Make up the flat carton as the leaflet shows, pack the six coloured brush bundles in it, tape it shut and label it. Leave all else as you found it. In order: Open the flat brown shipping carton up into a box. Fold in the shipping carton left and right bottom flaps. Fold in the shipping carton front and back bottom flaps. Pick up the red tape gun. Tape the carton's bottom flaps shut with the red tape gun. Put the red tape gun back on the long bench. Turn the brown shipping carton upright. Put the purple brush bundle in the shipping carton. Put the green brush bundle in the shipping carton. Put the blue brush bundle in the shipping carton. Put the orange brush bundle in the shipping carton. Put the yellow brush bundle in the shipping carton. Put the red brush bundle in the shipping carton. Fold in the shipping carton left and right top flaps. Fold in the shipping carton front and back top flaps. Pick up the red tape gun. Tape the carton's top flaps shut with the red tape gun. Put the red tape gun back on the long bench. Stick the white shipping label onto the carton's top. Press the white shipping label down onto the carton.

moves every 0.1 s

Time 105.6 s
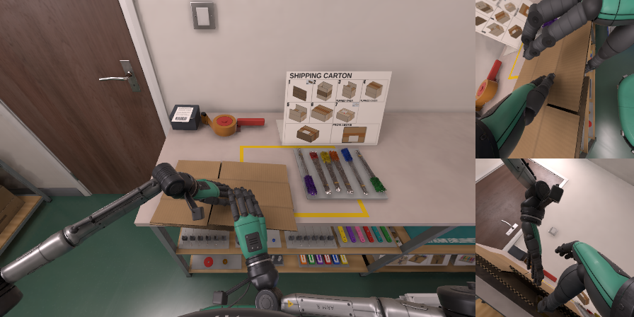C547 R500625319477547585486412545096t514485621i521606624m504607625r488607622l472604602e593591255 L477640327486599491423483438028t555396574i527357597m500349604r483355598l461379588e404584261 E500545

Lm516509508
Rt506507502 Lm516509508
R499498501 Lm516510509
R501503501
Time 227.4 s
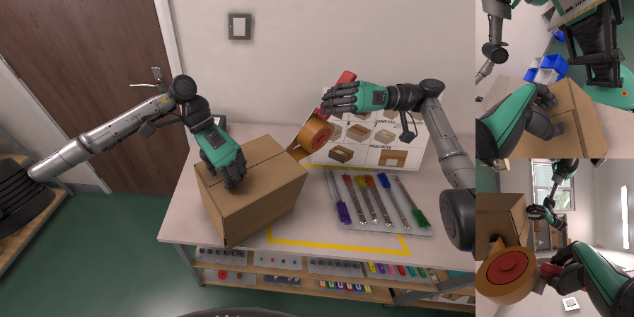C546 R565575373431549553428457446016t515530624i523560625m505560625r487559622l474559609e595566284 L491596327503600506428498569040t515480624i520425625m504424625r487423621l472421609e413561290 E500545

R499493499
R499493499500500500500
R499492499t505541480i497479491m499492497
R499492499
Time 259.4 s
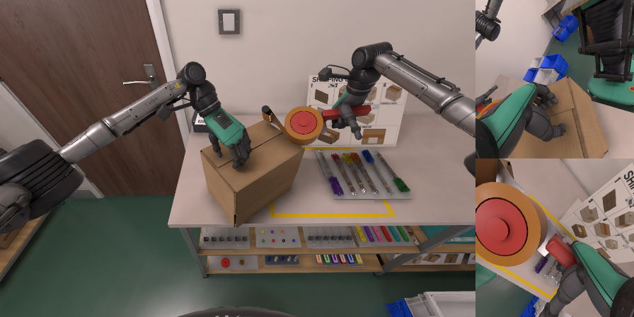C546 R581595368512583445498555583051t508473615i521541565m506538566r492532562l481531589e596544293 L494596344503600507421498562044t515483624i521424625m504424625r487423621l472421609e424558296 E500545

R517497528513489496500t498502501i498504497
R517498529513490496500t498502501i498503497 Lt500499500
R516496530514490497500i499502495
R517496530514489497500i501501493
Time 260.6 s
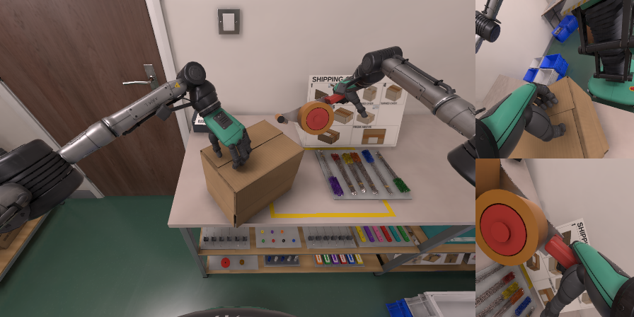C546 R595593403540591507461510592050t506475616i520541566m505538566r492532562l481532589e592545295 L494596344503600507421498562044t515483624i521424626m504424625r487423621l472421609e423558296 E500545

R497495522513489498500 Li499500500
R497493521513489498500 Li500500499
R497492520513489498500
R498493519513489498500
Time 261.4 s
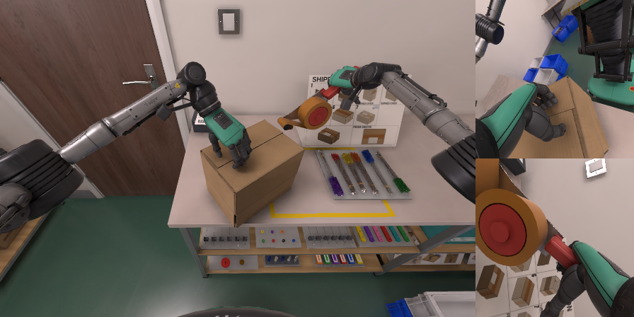C546 R594589420539577551434485574050t506475616i520541565m505538566r492532562l481532589e589549296 L494596344503600507421498562044t515483624i521423625m504424625r487423621l472421609e424558296 E500545

R498499508512490498500
R495500505512489498500
R490502503512489497500
R485503502512489497500
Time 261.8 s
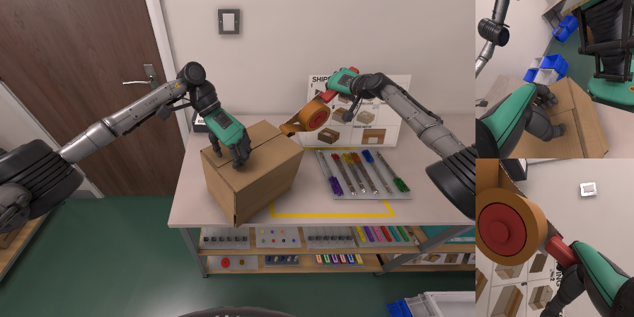C546 R591589423533564569423476559050t506475616i520541565m505538566r492532562l481532589e589554294 L494596344503600507421498562044t515483624i521424626m504424625r487423621l472421609e423558296 E500545

R481504501512489497500
R482505500511490498500 Lt500498500
R489504499507494499500
hold
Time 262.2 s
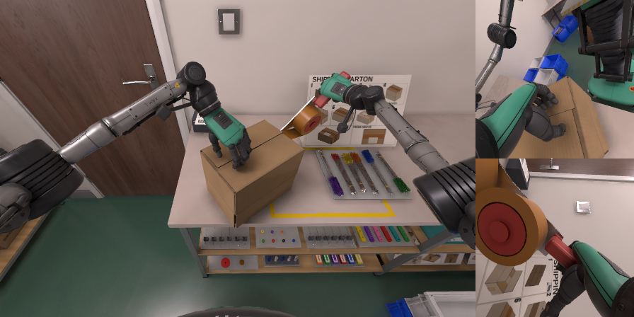C546 R585590423527552581416472547050t506475616i520541565m505538566r492532562l481532589e587561292 L494596344503600507421498562044t515483624i521424626m504424625r487423621l472421609e424558296 E500545

R500498500500499500500
hold
hold
R499501499495499502500 Li500501499
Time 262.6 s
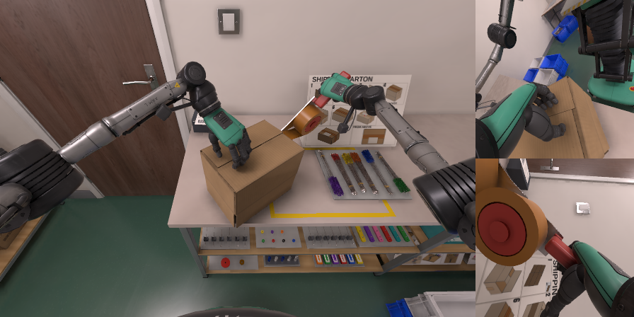C546 R585590423527552581416472546050t506475616i520541565m505538566r492532562l481532589e587562292 L494596344503600507421498562044t515483624i521424626m504424625r487423621l472421609e423558296 E500545

R498502498492498502500
R498502498491498501500
R498502497491499501500
R497501497491498501500
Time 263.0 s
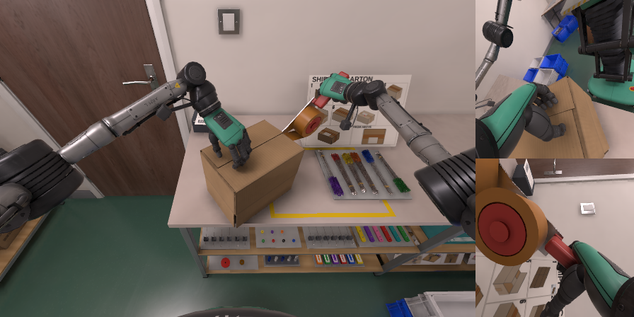C546 R584592422524561575415477547050t506475616i520541565m505538566r492532562l481532589e587558294 L494596344503600507421498562044t515483624i521423625m504424625r487423621l472421609e423558296 E500545

R498502497491498501500
R498502497491498501500
R498502497491498501500 Li500502501
R498500498494499501500
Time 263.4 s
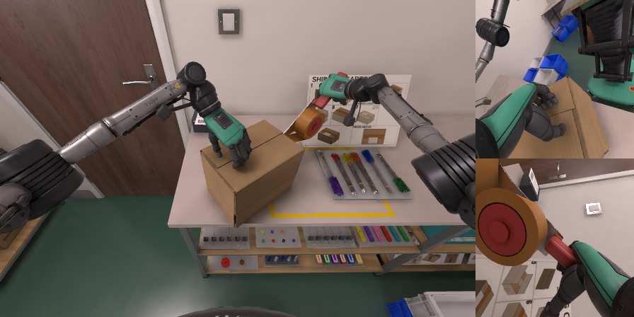C546 R583594421522569569413482546050t506475616i520541565m505538566r492532562l481532589e584554296 L494596344503600507421498562044t515483624i521424625m504424625r487423621l472421609e423558296 E500545

hold
hold
Lt500498500
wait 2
R498499499 Lt500497500
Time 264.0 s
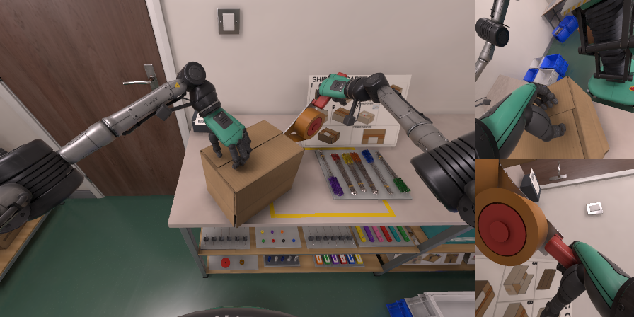C546 R583594421522570568413482547050t506475616i520541565m505538566r492532562l481532589e584553297 L494596344503600507421498562044t515483624i521424626m504424625r487423621l472421609e423558296 E500545

R496499498 L499504500
R496500497498500501500
R497500497 Li500501499
R497500497
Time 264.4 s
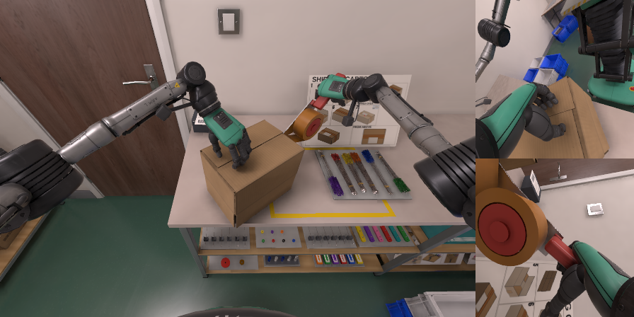C546 R582594420522570568413482547050t506475616i520541565m505538566r492532562l481532589e586555295 L494596344503600507421498562044t515483625i521424625m504424625r487423621l472421609e423558296 E500545

R497500497 L499505500
R497499497
R497499497499500502500
R497499497
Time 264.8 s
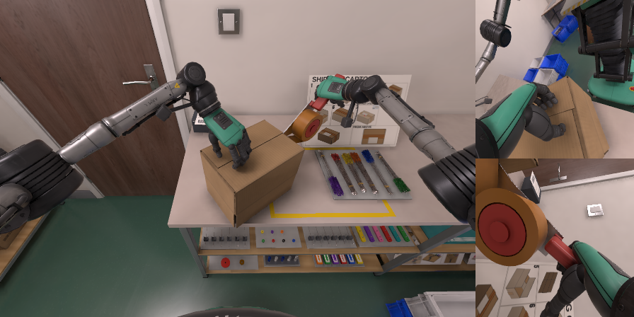C546 R581595419522570568414482547050t506475616i520541565m505538566r492532562l481532589e587556294 L494596344503600507421498562044t515483625i521423625m504424625r487423621l472421609e423558296 E500545

R497499497e506499497 L500505500
R498500498498500501500 Lt500497499
R498499499 Li500502501
hold
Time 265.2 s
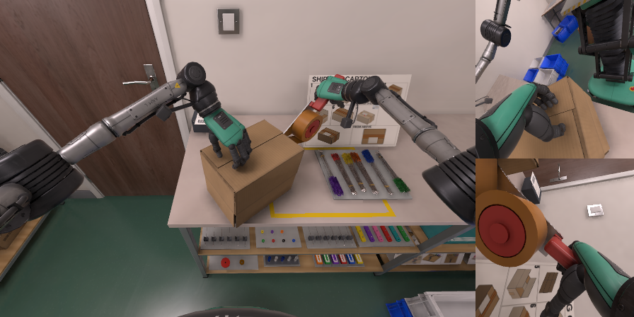C546 R580595418522570568414482547049t506475616i520541566m505538566r492532562l481531589e589556293 L494596344503600506421498562043t515482624i521424625m504424625r487423621l472421609e423558296 E500545

hold
hold
R497498499 L499505500t500498500
R497498498
R496498498 Li499500500
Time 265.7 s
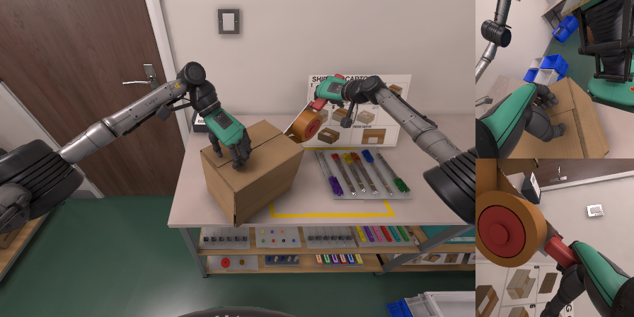C546 R580594418522570568414482547049t506475616i520541566m505538566r492532562l481531589e589556293 L494596344503600506421499562043t515482624i521425626m504424625r487423621l472421609e423558296 E500545

R496498498
R495497498
R496497498
R496498498 Lt500499500
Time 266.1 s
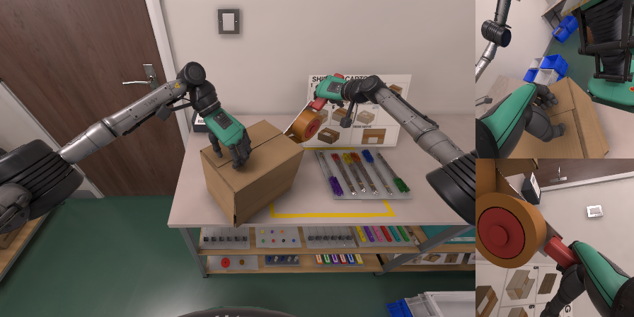C546 R580594418523570568413482547049t506475616i520541566m505538566r492532562l481531589e590556292 L494596343503600506421498562043t515482624i521425625m504424625r487423621l472421609e423558296 E500545

Lt501499501
hold
Li500499500
hold
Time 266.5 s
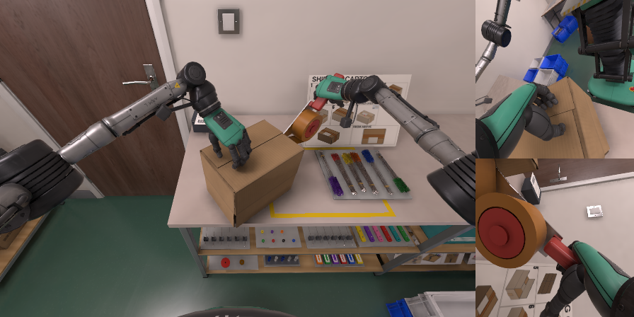C546 R579594418523570568413482547049t506475616i520541566m505538566r492532562l481531589e590556292 L494596343503600506422498562042t515482625i521425625m504424625r487423621l472421609e423558296 E500545

hold
R496496499
R496494499 Li500499501
R497492498 Lt501500500
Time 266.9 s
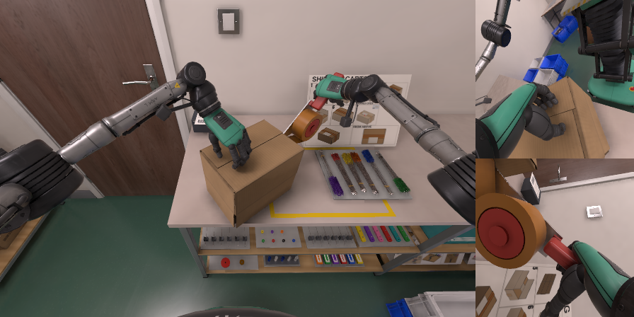C546 R579593418523570568413482547049t506475616i520541566m505538566r492532562l481531589e591556292 L494596343503600506421498562042t515482625i521425625m504424625r487423621l472421609e423558296 E500545

R498491498498500502500
R498491498 Lt500500499
R497492498498500502500 Li500498500
R497492499 Lt500501500
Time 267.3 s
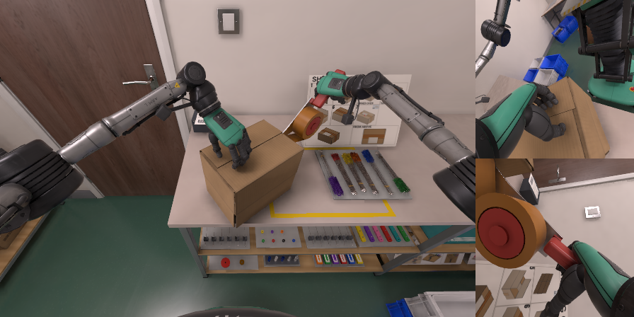C546 R579590417523569568413483547049t506475616i520541566m505538566r492532562l481531589e592555292 L494596343503600506421499562043t515482624i521425626m504424625r487423621l472421609e423558296 E500545

R497491499498501502500
R497490499
R497490499499500502500 Lt499501500
R496491499 Li499497500
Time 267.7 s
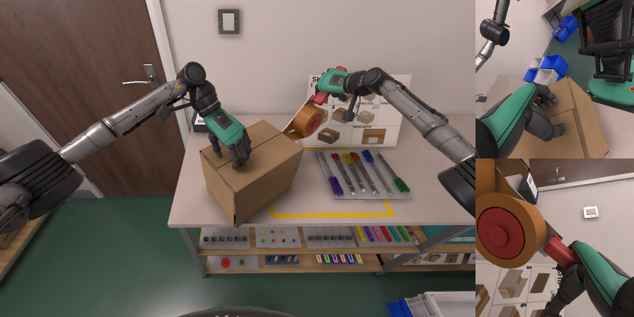C546 R579587417524569569413483547049t506475616i520541566m505538566r492532562l481531589e593554291 L494596343503600506421498562043t515482624i521425625m504424625r487423621l472421609e423558296 E500545

R497491498498500502500
R497491498
R497491499498500502500 Li500497501
R497492499
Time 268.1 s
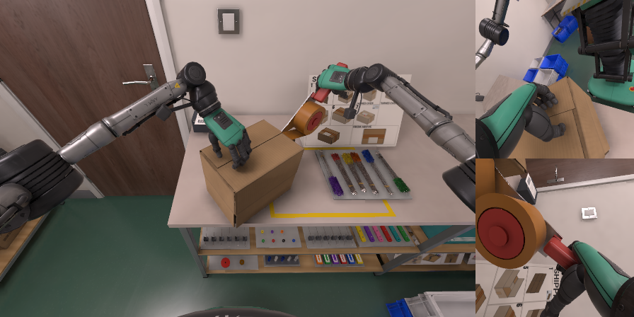C546 R579585417524568569413483547049t506475616i520541566m505538566r492532562l481531589e594554291 L494596343503600506421498562043t515482624i521424625m504424625r487423621l472421609e423558296 E500545

R497492499498500502500
R497491499 Lt499501501
R497492499
R498494499498501502500 Li500496501
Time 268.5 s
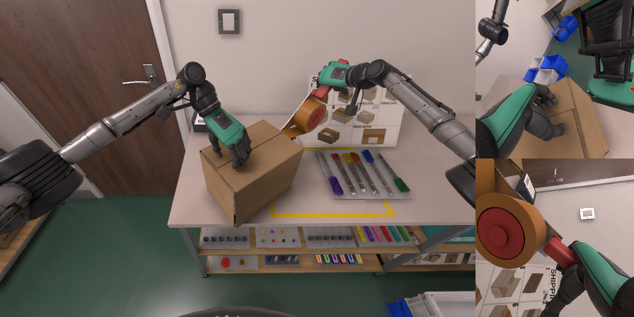C546 R579582417524568569413483546049t506475616i520541566m505538566r492532562l481531589e595553291 L494596343503600506421498562042t515482625i521425625m504424625r487423621l472421609e423558296 E500545

Lt499502500
hold
hold
R497493499
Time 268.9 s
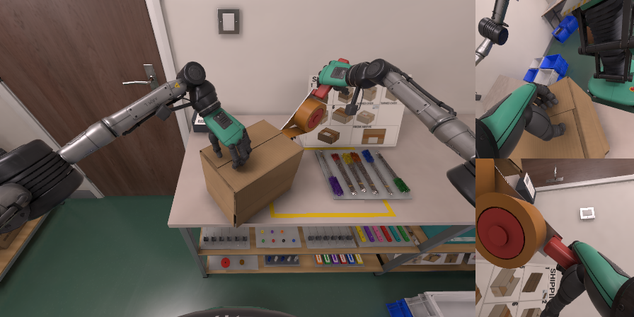C546 R579582417525568569413484547049t506475616i520541566m505538566r492532562l481531589e595553291 L494596344503600506421499562042t515482625i521425626m504424625r487423621l472421609e423558296 E500545

R497489499
R497488499
R497489498498500502500 Li500495500
R497489498499500501500 Lt499503500
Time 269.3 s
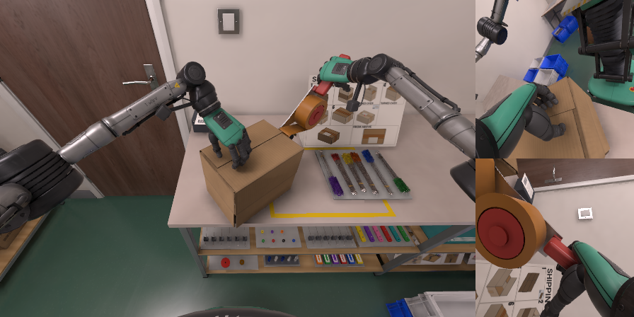C546 R579578417525568569413484547049t506475616i520541566m505538566r492532562l481531589e596551291 L494596343503600506421499562043t515482625i521425626m504424625r487423621l472421609e423558296 E500545

R497489498499500500500
R497490499500500500500 Li499495500
R496490499500500499500
R496491499501500498500e505495498
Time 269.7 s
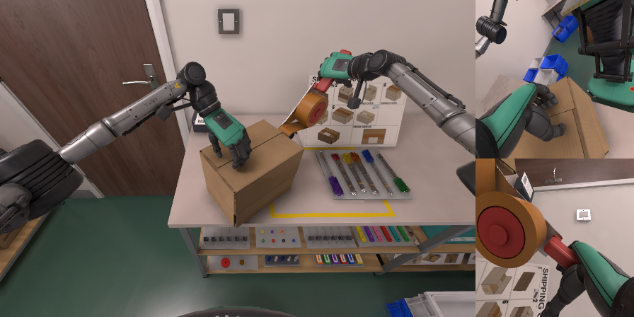C546 R578575417527565571412486546049t506475616i520541566m505538566r492532562l481531589e597551290 L494596344503600506421498562043t515482624i521424625m504424625r487423621l472421609e423558296 E500545

R495490498501500498500
R495491497501500498500 Li500495501
R494491497501499498500
R494492497501499498500
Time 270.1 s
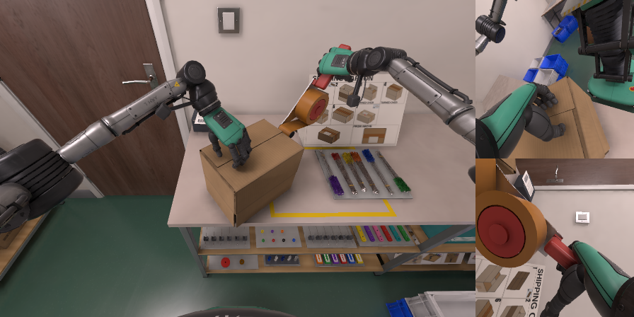C546 R577571416530561574411489545049t506475616i520541566m505538566r492532562l481531589e599549289 L494596343503600506421498562043t515482624i521424625m504424625r487423621l472421609e423558296 E500545

R494492496501500498500
R493491496502500498500
R493491496502500498500
R493492497501500497500
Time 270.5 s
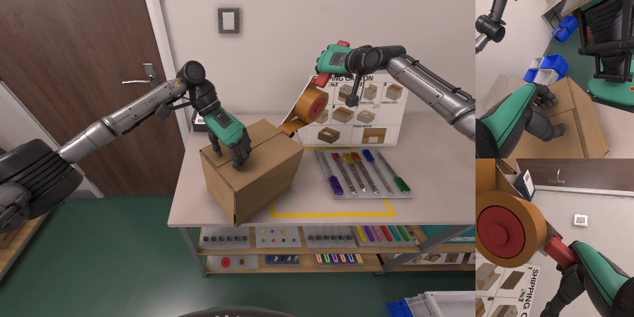C546 R575567415532556577411491544049t506475616i520541566m505538566r492532562l481531589e601548288 L494596343503600506421498562043t515483624i521424625m504424625r487423621l472421609e423558296 E500545

R493492497501500497500
R493492497501499498500
R494493496502500498500 Li501495501
R494494496502500498500
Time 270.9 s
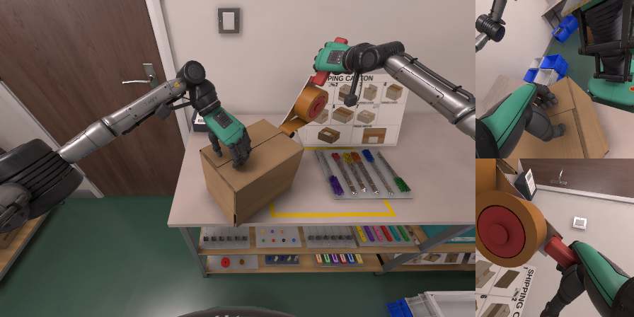C546 R573565414535551579410495543049t506475616i520541566m505538566r492532562l481531589e602548287 L494596343503600506421498562044t515483624i521424625m504424625r487423621l472421609e423558296 E500545

R493494496501500498500 Lt500503500
R494493497501500498500
R494493496501500498500
R494494496501500498500
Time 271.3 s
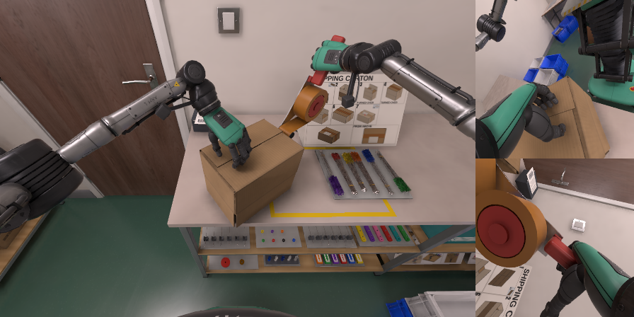C546 R570562413537546581410498543049t506475616i520541566m505538566r492532562l481531589e603548286 L494595344503600506421498562044t515483624i521424626m504424625r487423621l472421609e423558296 E500545

R493494496501500498500
R493494495501500498500 Lt500502500
R493493495501500499500 Li500495500
R493494495500500499500 Lt500501501
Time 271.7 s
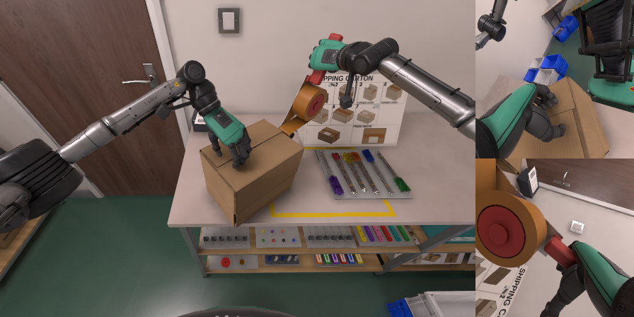C546 R568560411539541583409500542049t506475616i520541566m505538566r492532562l481531589e604549286 L494595344503600506421498562044t515483624i521424626m504424625r487423621l472421609e423558296 E500545

R493494495500500499500
R493494495500500499500
R493494494500501499500 Li499495501
R492494494500501500500
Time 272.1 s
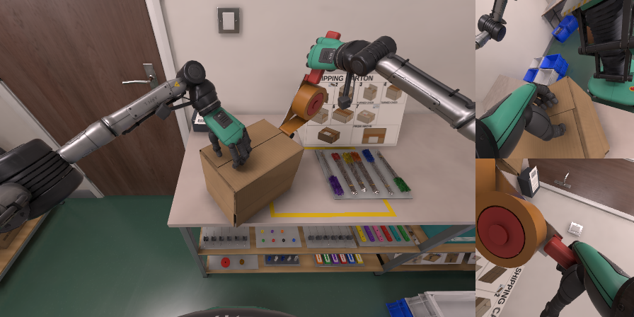C546 R566558409540536584409503542049t506475616i520541566m505538566r492532562l481531589e604549285 L494596343503600507421498562044t515483625i521424625m504424625r487423621l472421609e423558296 E500545

R491494494500500500500
R490494494500500500500
R491495493499500500500 Lt500501500
R491495493499500500500
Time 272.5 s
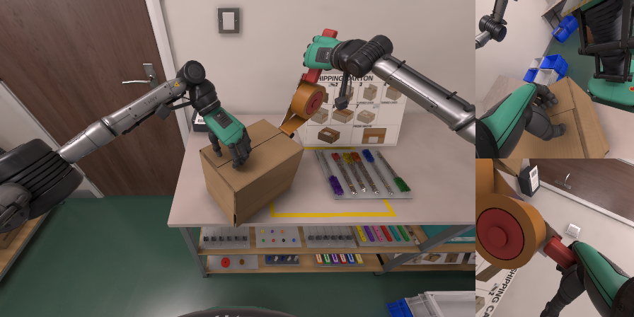C546 R563555407542532585410505542049t506475616i520540566m505538566r492532562l481531589e605550284 L494595343503600506422498562044t515483625i521424626m504424625r487423621l472421609e423558296 E500545

R491495493499500500500
R490495493499500500500
R491495493499501501500
R493496495
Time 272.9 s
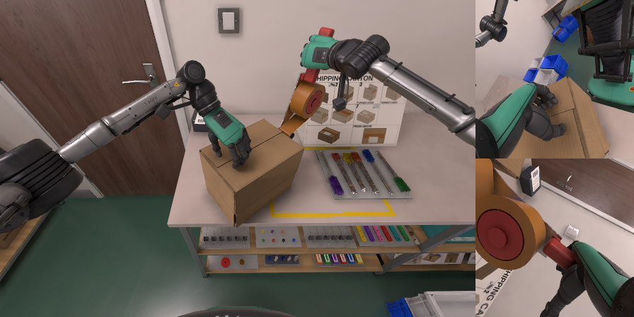C546 R561553405543527586410508543049t506475616i520540567m505538566r492532562l481531589e605550284 L494595343503600506422498562044t515483625i521424626m504424625r487423621l472421609e423558296 E500545

Lt500501499
hold
Li500496500
hold
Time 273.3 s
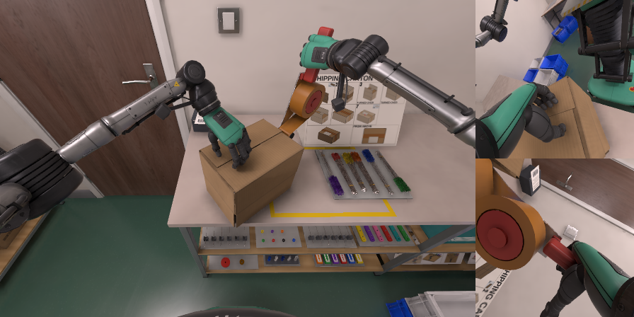C546 R561553405543527586410508543049t506475616i520540567m505538566r492532562l481531589e605550284 L494595343503600506421498562045t516483624i521423625m504424625r487423621l472421609e423558296 E500545

hold
R500499500
R502499502496500504500 Lt499500501
R504499502496501505500 Lt498500501
R504498502496501505500 Li500497501
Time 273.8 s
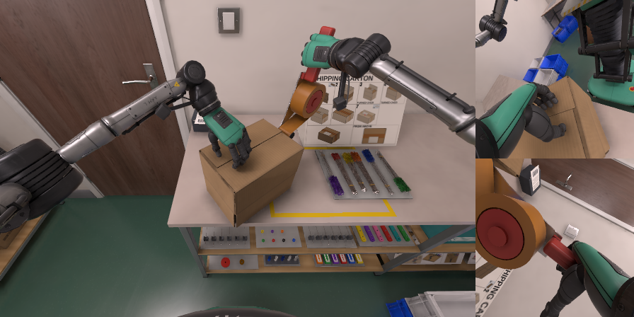C546 R562553406543528586410507543049t506475616i520540566m505538566r492532562l481531589e605550284 L494595343503600506421498562044t516483624i521423625m504424625r487423621l472421609e423558296 E500545

R503498502496501505500 Lt498500500
R501498502496501504500 Lt498500500i500498500
R499498501 Li500498500
R498497501497500503500
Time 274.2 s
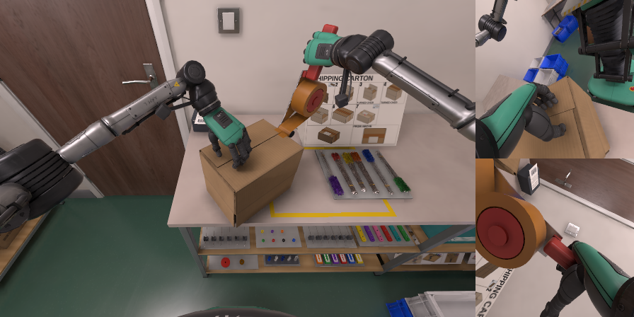C546 R563553407543531585410506544049t506475616i520541566m505538566r492532562l481531589e605549285 L494596344503600507421498562044t515483624i521423625m504424625r487423621l472421609e423558296 E500545

R497496500
R497496500 Lt498499500
R496496498
R495497497499499501500
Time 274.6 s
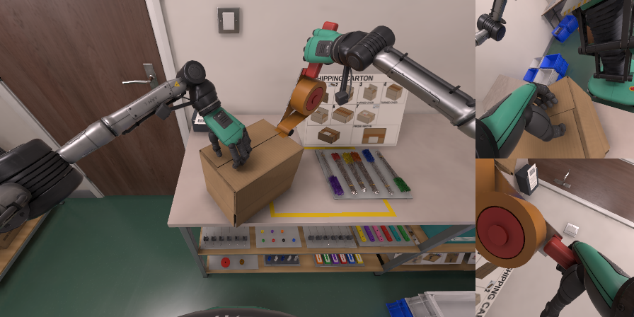C546 R563551407543531585410506543049t506475616i520541566m505538566r492532562l481531589e604548285 L494595343503600507421498562044t515483624i521423625m504424625r487423621l472421609e423558296 E500545

R493499496 Li500499500
R493500496
R492501496498500501500 Li500499501
R493501496499500501500
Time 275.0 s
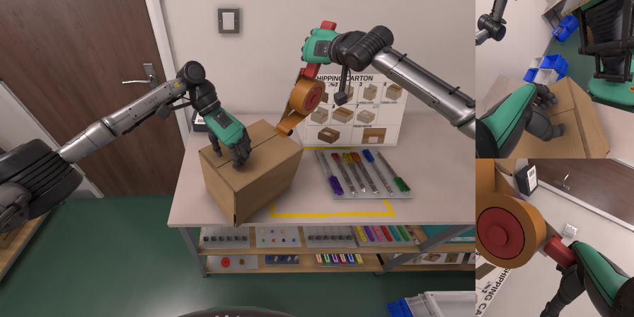C546 R561550406542529586410506542049t506475616i520541566m505538566r492532562l481531589e604549285 L494596343503600507421498562044t515483624i521423625m504424625r487423621l472421609e423558296 E500545

R493502495499500501500 Lt499499500
R494501495 Lt501500500
R493502495499500500500 Li501499500
R493503495
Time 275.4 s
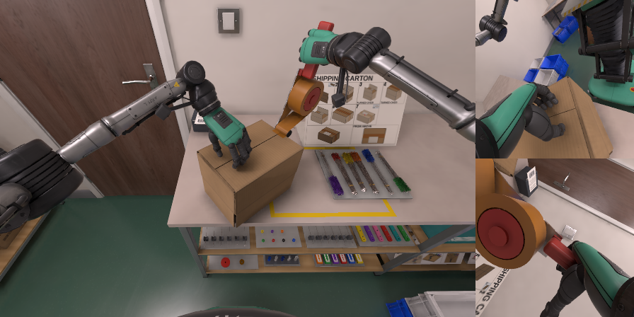C546 R559550404542527586410507542049t506475616i520541566m505538566r492532562l481531589e605549285 L494596343503600506421499562043t514482624i521424626m504424625r487423621l472421609e423558296 E500545

hold
Lt501500500
hold
Lt501500500
Li500499501
R495503497498502501500 Li499499501
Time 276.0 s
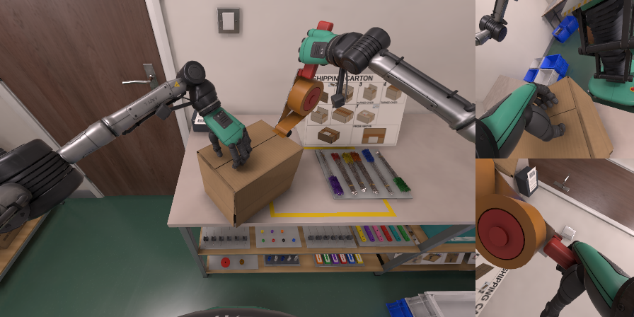C546 R559550404542527586410507542049t506475616i520541566m505538566r492532562l480531589e605549284 L494596343503600506421499562043t514482624i522424625m504424625r487423621l472421609e423558296 E500545

R494500496
R492499496
R492498495498502502500
R492499494498502502500 Li500498500
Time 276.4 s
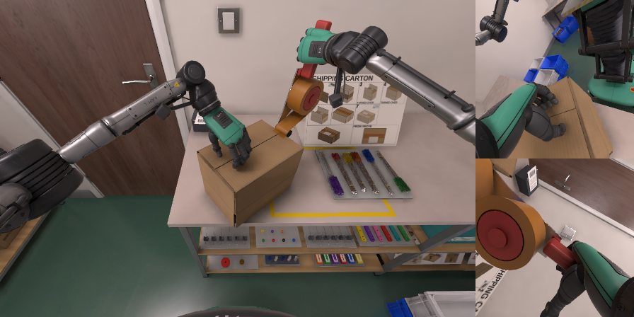C546 R557549403545526586411508544049t506475616i520540567m505538567r492532562l481531589e604550285 L494595343504600506421499562043t515482624i521424626m504424625r487423621l472421609e423558296 E500545

R491500493498501501500
R490501492
R490502492498501502500i502502495
R489503493
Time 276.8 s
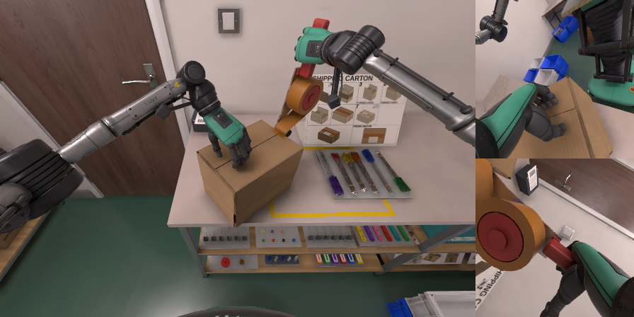C546 R555547401546523586411509545049t506475616i520540568m505538567r491532563l480531589e604550285 L494596343503600506421499562043t515483624i521424625m504424625r487423621l472421609e423558296 E500545

R489503493497501502500i503501494
R489504493i503500492 Lt499500500
R488504492498501502500i502500491
R488505492i501500491
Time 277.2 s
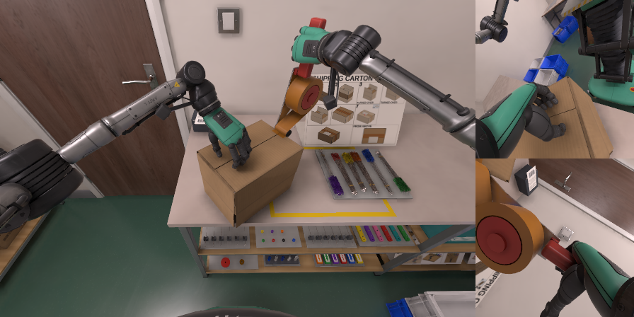C546 R553546399547522585412510546048t506475616i521538569m505537568r491532563l481532589e604551285 L494596343503600506421499562043t515483624i521424625m504424625r487423621l472421609e423558296 E500545

R488505493497500502500
R488506493
R487506493497500502500
R488507493
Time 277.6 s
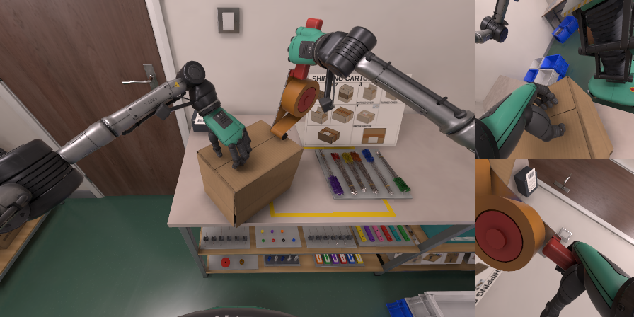C546 R549548396547523586411511545048t506475616i522538564m505538566r492532563l481532589e603551285 L494596343503600506421499562043t515483624i521424625m504424625r487423621l472421609e423558296 E500545

R493499496499501501500i499505499
Rt500501500i498506501l501499498 Li500499500
Ri498507502l502498496
Rt499502501i498507501l502498496
